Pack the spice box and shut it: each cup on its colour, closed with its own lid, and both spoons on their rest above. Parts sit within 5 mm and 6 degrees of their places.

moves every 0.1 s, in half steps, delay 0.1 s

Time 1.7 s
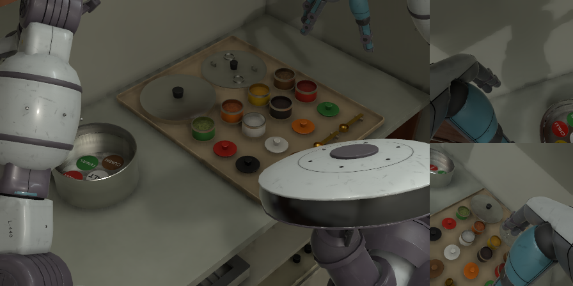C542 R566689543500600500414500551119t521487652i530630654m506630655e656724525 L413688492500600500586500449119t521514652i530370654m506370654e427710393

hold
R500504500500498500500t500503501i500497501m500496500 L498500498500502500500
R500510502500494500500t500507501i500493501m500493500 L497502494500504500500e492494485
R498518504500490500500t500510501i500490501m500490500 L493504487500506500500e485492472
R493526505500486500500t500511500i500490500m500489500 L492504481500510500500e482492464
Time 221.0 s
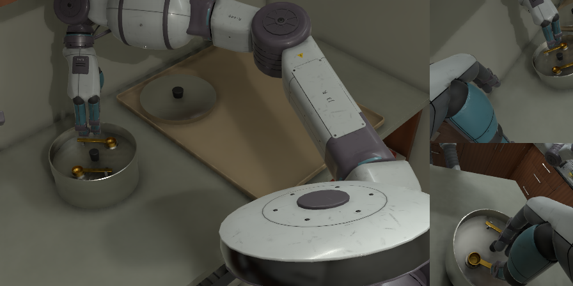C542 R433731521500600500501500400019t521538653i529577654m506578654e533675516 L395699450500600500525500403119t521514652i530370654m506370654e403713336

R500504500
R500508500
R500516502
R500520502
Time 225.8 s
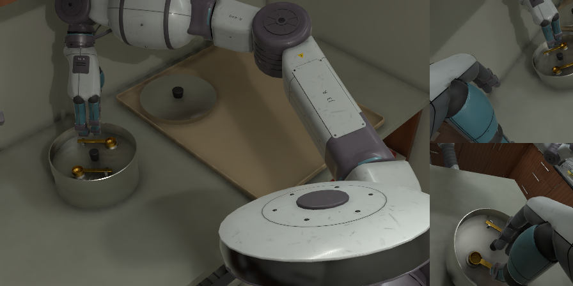C542 R433732522500600501499501400027t521534653i529582654m506582654e533675517 L395699450500600500525500403119t521514652i530370654m506370654e403713336

R521492514500524500500t500489500i500511500m500511500
R524492517500530500500
R528492519500532500500
R532496520498534502500
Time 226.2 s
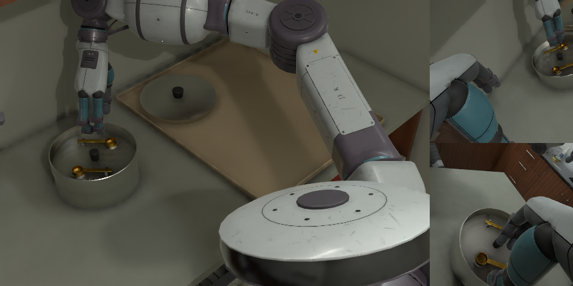C542 R437730524501600501481501402051t521523653i529594654m506594654e541674519 L395699450500600500525500403119t521514652i530370654m506370654e403713336

R532496524500534502500
R533496528500536502500
R533494530500536500500
R533496530498534500500
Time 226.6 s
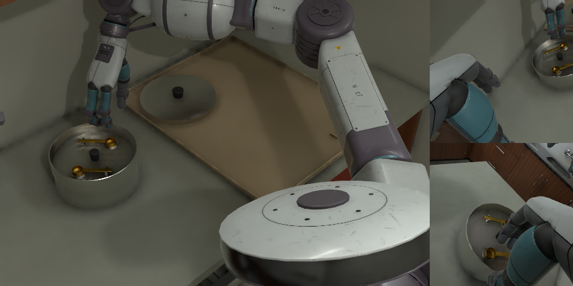C542 R444729529500600500458500409052t521522653i529594654m506595654e554674522 L395699450500600500525500403119t521514652i530370654m506370654e403713336

R529500527500534500500
R525500527500534502500
R525500527500534502500
R527502531500536500500
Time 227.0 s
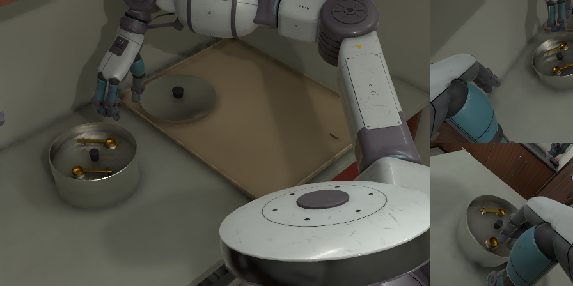C542 R448729534500600500439500420052t521522653i529594654m506595654e566674524 L395699450500600500525500403119t521514652i530370654m506370654e403713336

R526504533500536500500
R526502533500534500500
R530502534500534502500
R530502534500534502500
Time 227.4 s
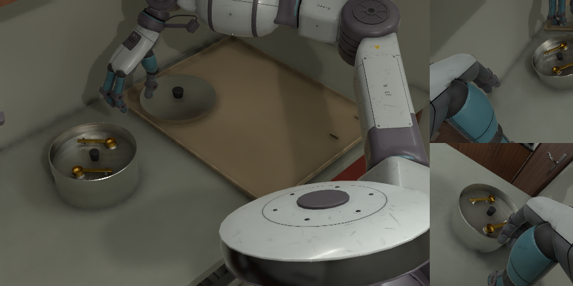C542 R454730541501600500422500438052t521522653i529594654m506595654e577674524 L395699450500600500525500403119t521514652i530370654m506370654e403713336

R530502536500536500500
R528504535500534500500
R524504535502534500500
R522504535502534500500
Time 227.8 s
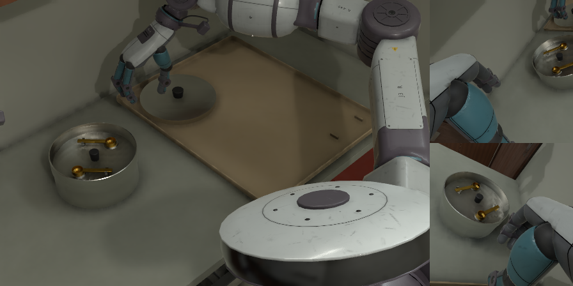C542 R460731549500600499408500462052t521522653i529594654m506595654e587676524 L395699450500600500525500403119t521514652i530370654m506370654e403713336

R522502535502536500500
R524504535500536500500
R526508539500534500500
R527510549500534502500
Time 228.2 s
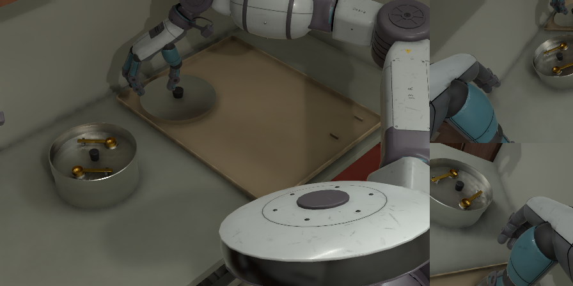C542 R465731556500600499401500486052t521522653i529594654m506595654e594676523 L395699450500600500525500403119t521514652i530370654m506370654e403713336

R530514554502534500500
R530516558502536500500
R526518555502534500500
R522518555500534500500
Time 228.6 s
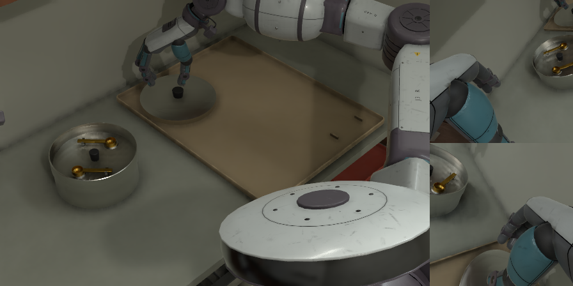C542 R470734566500600500400500507052t521522653i529594654m506595654e600678522 L395699450500600500525500403119t521514652i530370654m506370654e403713336

R520516553502530500500e510510499
R517514548502528500500
R514516538502526500500
R509514527502522500500
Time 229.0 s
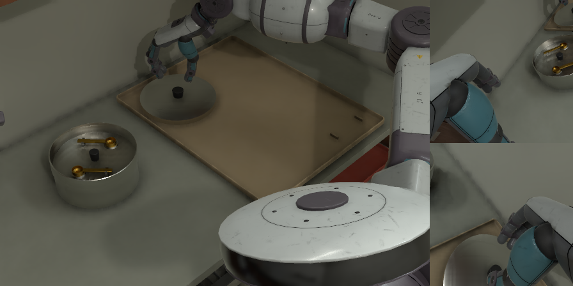C542 R475737578500600499405500531052t521522653i529594654m506595654e602680522 L395699450500600500525500403119t521514652i530370654m506370654e403714336

R508522519502514498500
R506532517
R503538512500500500500
R501534506
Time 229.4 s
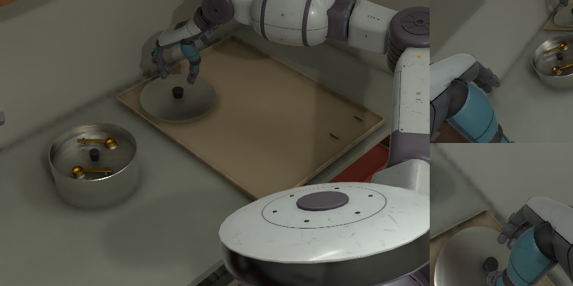C542 R476743582500600500408500539052t521522653i529594654m506595654e602680522 L395699450500600500525500403119t521514652i530370654m506370654e403713336

R500524502
R500514500
hold
hold
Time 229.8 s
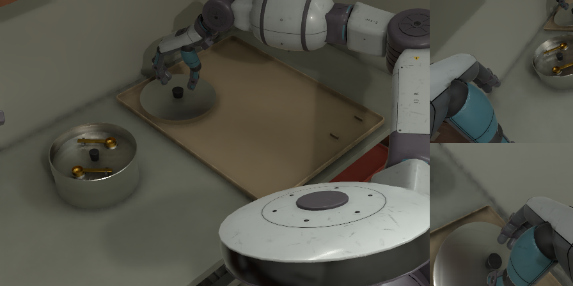C542 R476747582500600500408500539052t521522653i529594654m506595654e602681522 L395699450500600500525500403119t521514652i530370654m506370654e403713336

R500502500
hold
hold
R500504498
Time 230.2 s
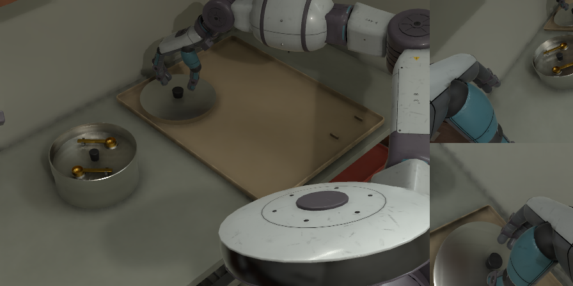C542 R476747582500600500408500539052t521522653i529594654m506595654e602682522 L395699450500600500525500403119t521514652i530370654m506370654e403714336

R500508498
R498514498
R498518500
R500520500
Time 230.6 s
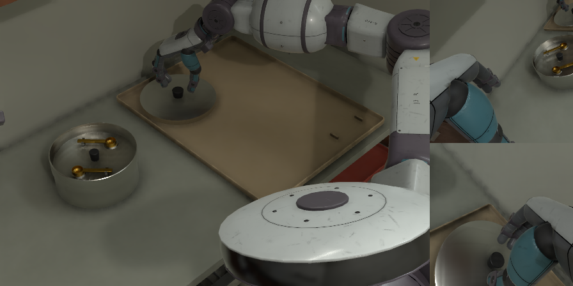C542 R476749582500600500408500539052t521522653i529594654m506595654e602682523 L395699450500600500525500403119t521514652i530370654m506370654e403714336

R500518500
R500516498
R500514498
R500514500
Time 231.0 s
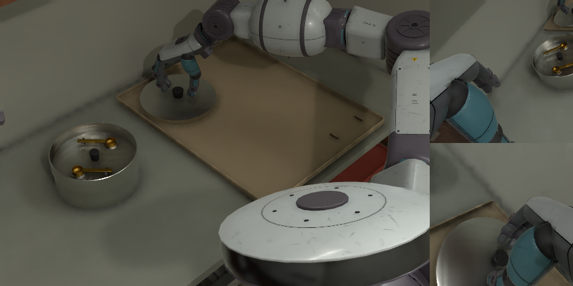C542 R476753582500600500408500539052t521522653i529594654m506595654e601682523 L395699450500600500525500403119t521514652i530370654m506370654e403714336

R500510500
R500506500
hold
hold
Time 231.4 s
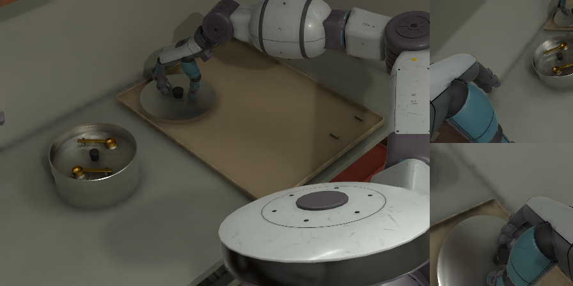C542 R476755582500600500408500539052t521522653i529594654m506595654e601683523 L395699450500600500525500403119t521514652i530370654m506370654e403714336

Rt500503500i500499500m500499500
Rt500506500i500495500m500495500
hold
Rt500505500i500495500m500495500
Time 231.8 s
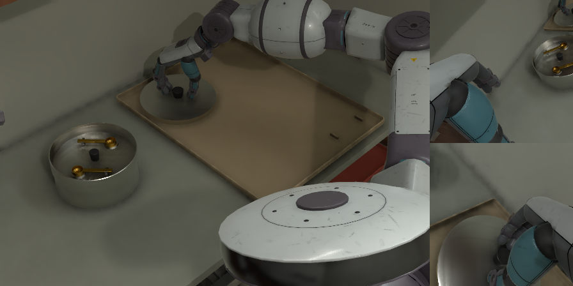C542 R476754582500600500408500539045t521526653i529592654m506592654e601683523 L395699450500600500525500403119t521514652i530370654m506370654e403714336

Rt500504500i500495500m500495500
Ri500495500m500495500
Rt500503500i500495500m500495500
Rt500504500i500495500m500495500
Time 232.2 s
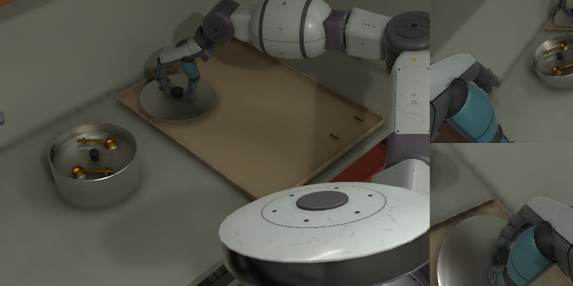C542 R476754582500600500408500539035t521530653i529585654m506586654e601683523 L395699450500600500525500403119t521514652i530370654m506370654e403714336

Rt500504500i500495500m500495500
Rt500504500i500495500m500495500
Rt500504500i500498500m500495500
Rt500504500i500501500m500495500
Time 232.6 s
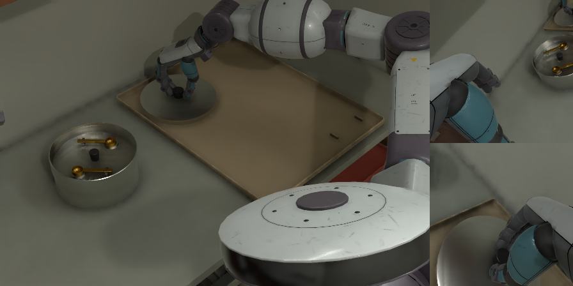C542 R476754582500600500408500539025t522535653i529580655m506580654e601683523 L395699450500600500525500403119t521514652i530370654m506370654e403714336

Rt500505500m499500500
Rt501509497i500493498m500497498
Rt501519494i500486496m500494497
Rt502522492i500483495m501491496
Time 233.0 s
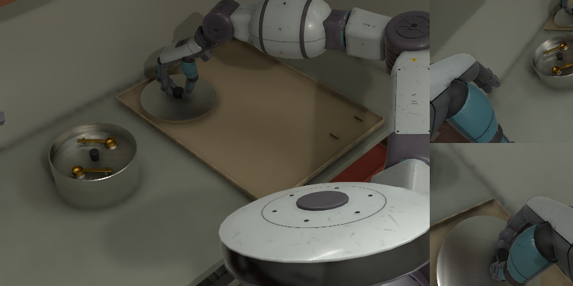C542 R476755582500600500408500539021t522538653i529579654m506579654e601683523 L395699450500600500525500403119t521514652i530370654m506370654e403714336

Rt501517495i500488497m500493498
Ri500488497
hold
Rt501517495
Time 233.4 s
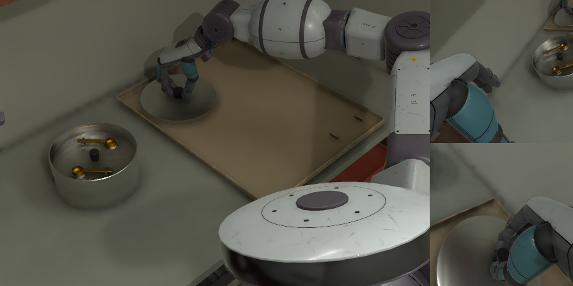C542 R476755582500600500408500539019t522538653i530578654m505578654e601683523 L395699450500600500525500403119t521514652i530370654m506370654e403714336

hold
hold
hold
hold
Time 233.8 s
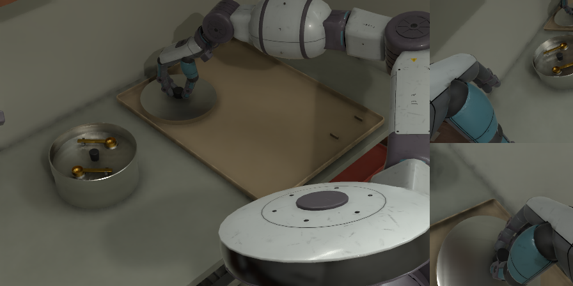C542 R476755582500600500408500539019t522538653i530578654m505577654e601683523 L395699450500600500525500403119t521514652i530370654m506370654e403714336

R500494500
R500488500
R498478498
R498472498
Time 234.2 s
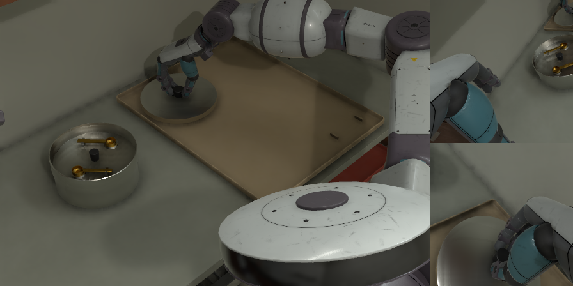C542 R476753582500600500408500539019t522538653i530578654m505577654e601683523 L395699450500600500525500403119t521514652i530370654m506370654e403714336

R500462498t502519494i499487496m501493497
R502456500
R500446500t502521493i499486495m501492497
R498440500t502524492i499484495
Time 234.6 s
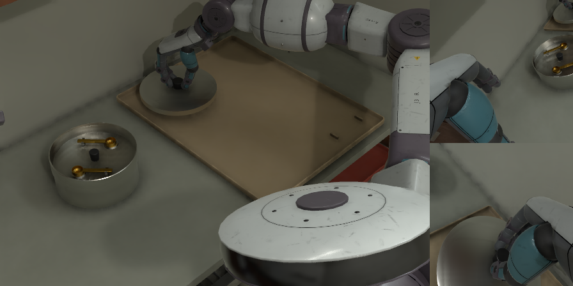C542 R476746582500600500408500539019t522538653i530578654m506577654e602681522 L395699450500600500525500403119t521514652i530370654m506370654e403714336

R496430498t502525491i499483494m501491496
R495426493
R490426483i500483494
R483434470e494482497
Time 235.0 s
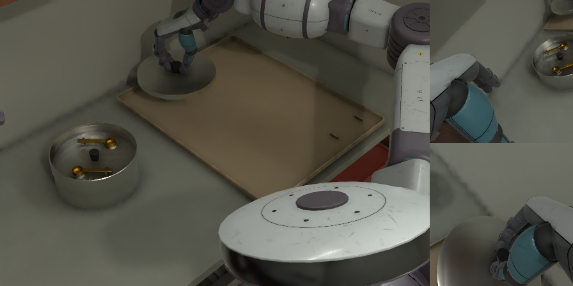C542 R475732581500600500408500539019t521539653i529578654m506577654e602678522 L395699450500600500525500403119t521514652i530370654m506370654e403714336

R475450457
R468466446
R463480439
R461490435
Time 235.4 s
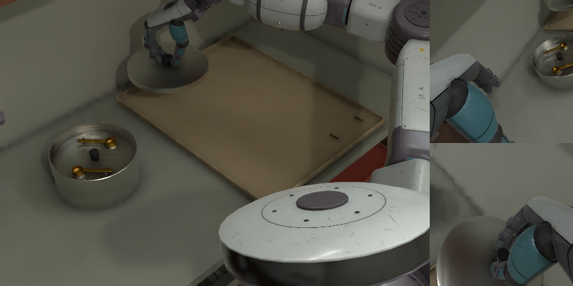C542 R470723571500600500408500539018t522539653i530578654m506577654e601674521 L395699450500600499525500403119t521514652i530370654m506370654e403714336

R461496435
R461498437
R461498435
R461498435
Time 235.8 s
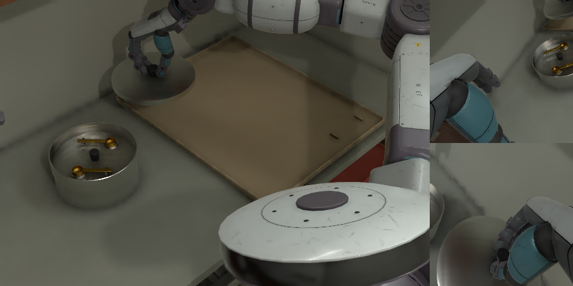C542 R463722560500600500408500539018t522539653i530578654m506577654e598670521 L395699450500600499525500403119t521514652i530370654m506370654e403714336

R461500433
R461502433e474484499
R461502433
R461500433
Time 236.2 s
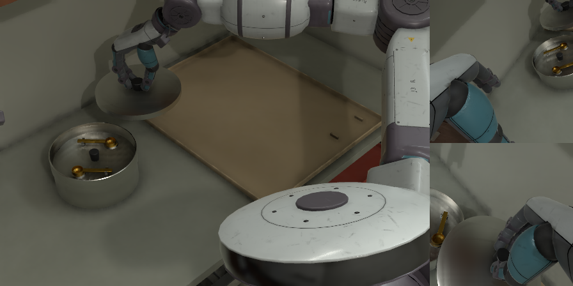C542 R454722545500600500408500539018t522539653i530578654m506577654e593665520 L395699450500600499525500403119t521514652i530370654m506370654e403714336

R461498435
R461498433
R461498435
R461496439
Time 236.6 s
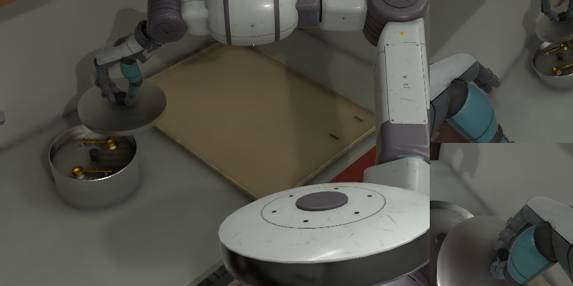C542 R446723532500600500408500539018t522539653i530578654m506577654e586660519 L395699450500600499525500403119t521514652i530370654m506370654e403714336

R460498441
R465500440e462482494
R466500444
R470500448
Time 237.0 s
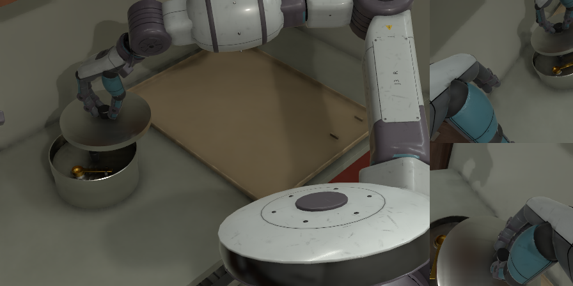C542 R439723520500600500408500539018t522539653i530577654m506577654e578655517 L395699450500600499525500403119t521514652i530370654m506370654e403714336

R473498455
R476502459
R483508470t503525492
R488518479
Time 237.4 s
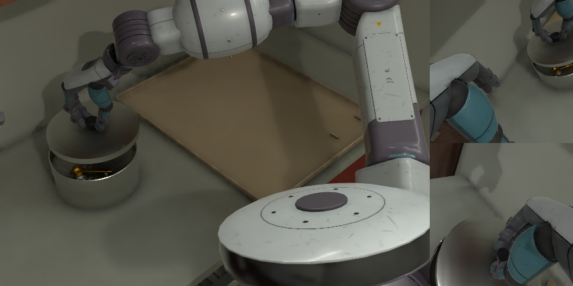C542 R433723511500600500408500539018t522539653i530577654m506577654e572651516 L395699450500600499525500403119t521514652i530370654m506370654e403714336

R495522489
R498522496
R500516500
R502512500
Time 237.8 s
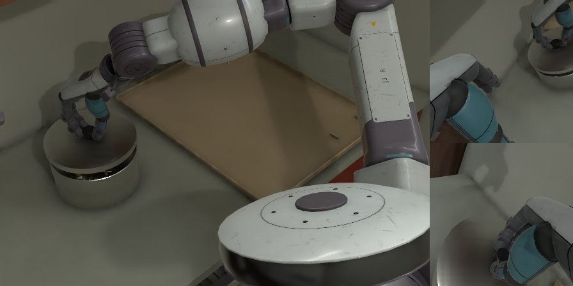C542 R432727508500600500408500539018t522539653i530577654m506577654e569651516 L395699450500600499525500403119t521514652i530370654m506370654e403714336

hold
hold
hold
R500502500
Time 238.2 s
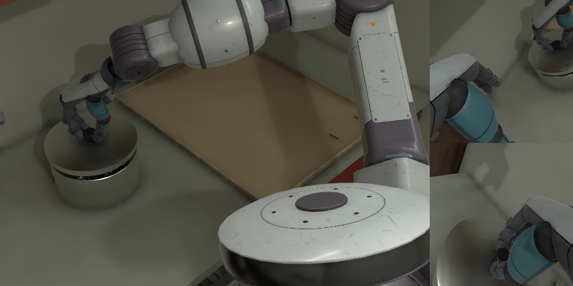C542 R432728508500600500408500539018t522539653i530577654m506577654e569652516 L395699450500600500525500403119t521514652i530370654m506370654e403714336

R500504500
R500508500
R500510500502500502500
R500512500
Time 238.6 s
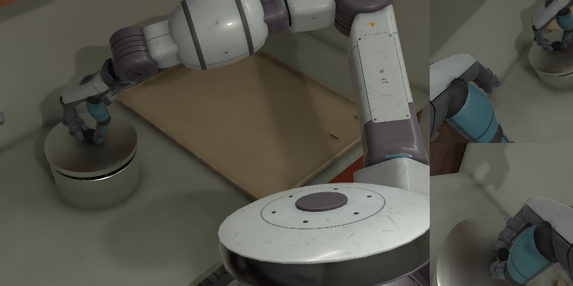C542 R432730509500600500408500539018t522539653i530577654m506577654e569652516 L395699450500600500525500403119t521514652i530370654m506370654e403714336

R502510500
R502510500
R502508500
R500508500
